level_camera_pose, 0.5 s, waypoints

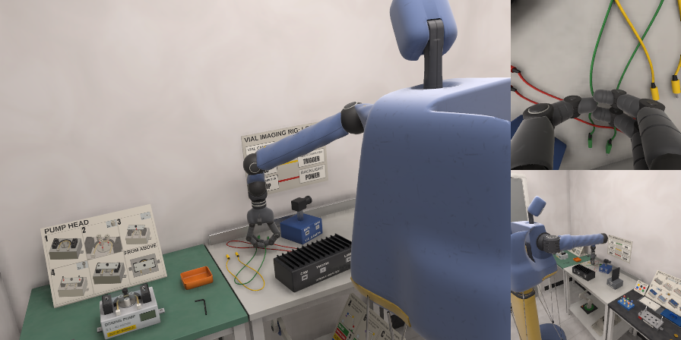R -56 823 1643, 0 100 1, -99 0 11, 0, tips 0 -10 159, 15 5 160, -15 5 160. Base. Camera 860, -3 29 96, 99 11 0
R486706661500600501401500511000t500500500i500500500m500500500 B500500500

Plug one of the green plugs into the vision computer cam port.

R488688658500600500403500526000t500509494i500493496m500492496
